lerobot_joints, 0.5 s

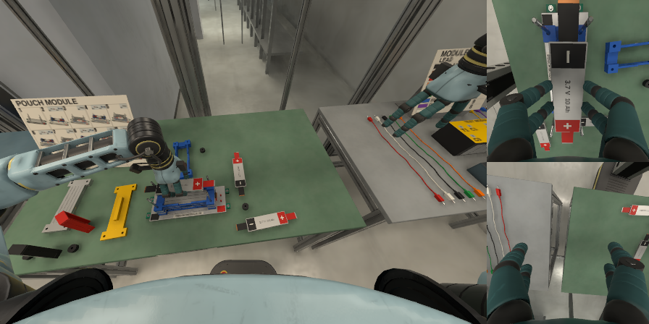R joints 90 73 -65 90 -90 115 92, 449 -440 340, 0 0 -100, -25 97 0, 112, tips 19 -66 131, 19 66 131, -19 66 131, -19 -66 131. L joints 69 64 -79 129 -102 90 70, 371 208 146, 1 0 -100, 99 10 1, 40, tips 19 28 131, 19 -28 131, -19 -29 131, -19 28 131. Torso joints 781. Base. Head 0 54. Camera 126 0 621, 58 0 -81, 0 -100 0
{"right_j1.pos": 90.4, "right_j2.pos": 73.0, "right_j3.pos": -65.1, "right_j4.pos": 89.6, "right_j5.pos": -90.2, "right_j6.pos": 115.2, "right_j7.pos": 92.2, "right_grip.pos": 100, "right_thumb_x.pos": 18.6, "right_thumb_y.pos": -66.1, "right_thumb_z.pos": 131.1, "right_index_x.pos": 18.6, "right_index_y.pos": 65.9, "right_index_z.pos": 131.1, "right_middle_x.pos": -18.6, "right_middle_y.pos": 65.9, "right_middle_z.pos": 131.1, "right_ring_x.pos": -18.6, "right_ring_y.pos": -66.0, "right_ring_z.pos": 131.1, "left_j1.pos": 69.4, "left_j2.pos": 63.8, "left_j3.pos": -78.6, "left_j4.pos": 128.7, "left_j5.pos": -101.9, "left_j6.pos": 89.8, "left_j7.pos": 69.8, "left_grip.pos": 36, "left_thumb_x.pos": 18.6, "left_thumb_y.pos": 28.1, "left_thumb_z.pos": 130.8, "left_index_x.pos": 18.6, "left_index_y.pos": -28.5, "left_index_z.pos": 130.9, "left_middle_x.pos": -18.6, "left_middle_y.pos": -28.5, "left_middle_z.pos": 130.8, "left_ring_x.pos": -18.6, "left_ring_y.pos": 28.2, "left_ring_z.pos": 130.7, "t1.pos": 780.8, "forward.pos": 0.0, "left.pos": 0.0, "turn_left.pos": 0.0, "pan.pos": 0.1, "tilt.pos": 54.4}

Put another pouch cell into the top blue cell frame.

{"right_j1.pos": 90.4, "right_j2.pos": 73.1, "right_j3.pos": -65.1, "right_j4.pos": 89.7, "right_j5.pos": -90.2, "right_j6.pos": 115.1, "right_j7.pos": 92.2, "right_grip.pos": 100, "right_thumb_x.pos": 18.6, "right_thumb_y.pos": -65.8, "right_thumb_z.pos": 131.2, "right_index_x.pos": 18.6, "right_index_y.pos": 65.7, "right_index_z.pos": 131.2, "right_middle_x.pos": -18.6, "right_middle_y.pos": 65.7, "right_middle_z.pos": 131.2, "right_ring_x.pos": -18.6, "right_ring_y.pos": -65.7, "right_ring_z.pos": 131.2, "left_j1.pos": 63.7, "left_j2.pos": 63.2, "left_j3.pos": -82.3, "left_j4.pos": 126.6, "left_j5.pos": -109.2, "left_j6.pos": 84.2, "left_j7.pos": 70.6, "left_grip.pos": 23, "left_thumb_x.pos": 18.6, "left_thumb_y.pos": 15.9, "left_thumb_z.pos": 128.2, "left_index_x.pos": 18.6, "left_index_y.pos": -7.7, "left_index_z.pos": 125.0, "left_middle_x.pos": -18.6, "left_middle_y.pos": -8.8, "left_middle_z.pos": 124.9, "left_ring_x.pos": -18.6, "left_ring_y.pos": 8.5, "left_ring_z.pos": 124.8, "t1.pos": 780.9, "forward.pos": 0.0, "left.pos": -0.1, "turn_left.pos": 0.0, "pan.pos": 0.1, "tilt.pos": 54.4}
